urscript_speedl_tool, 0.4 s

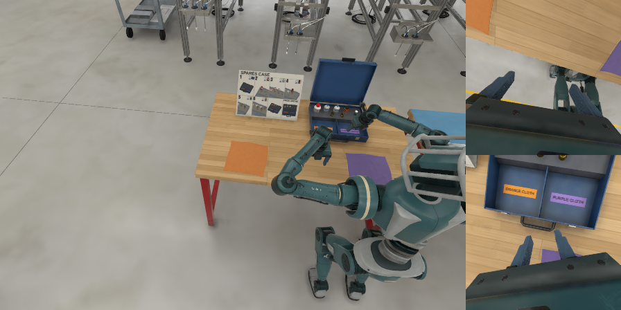R 704 1123 1081, -9 94 33, 96 0 27, 44. L 396 1055 785, 0 100 0, 100 0 -6, 110. Base. Camera 1272, 0 79 62, 100 0 0

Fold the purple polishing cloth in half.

speedl(in_tool([0.016, -0.061, 0.004, 0.04, 0.00, -0.11]), a=5) # right
rq_move(154) # right
speedl(in_tool([0.000, 0.000, 0.000, 0.00, 0.00, 0.00]), a=5) # left
rq_move(0) # left
set_base([-0.004, -0.005, -0.104])
